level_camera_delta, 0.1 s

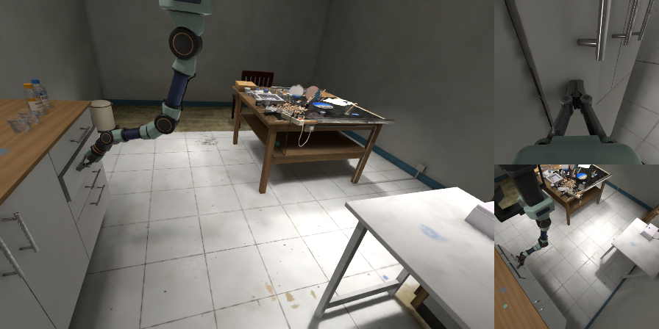R -779 691 987, -69 70 -21, 67 72 20, 0. Base. Camera 1368, 5 51 86, 99 -11 0

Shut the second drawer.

R498500499500500500501 B500500500
